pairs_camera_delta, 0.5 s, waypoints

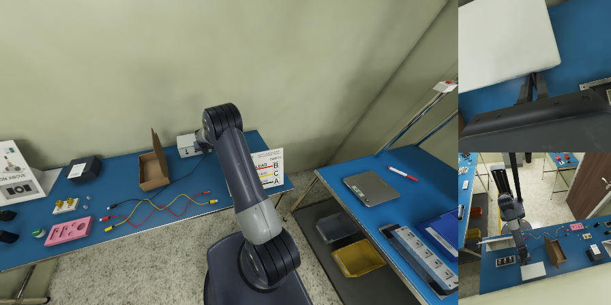R -151 -12 954, -11 33 94, 96 -20 19, 11. Base. Camera 737, 0 -68 -73

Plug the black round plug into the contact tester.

position x=+0 y=-1 z=+2 grip=+13 | base forward=+0 left=+0 turn_left=+0.0
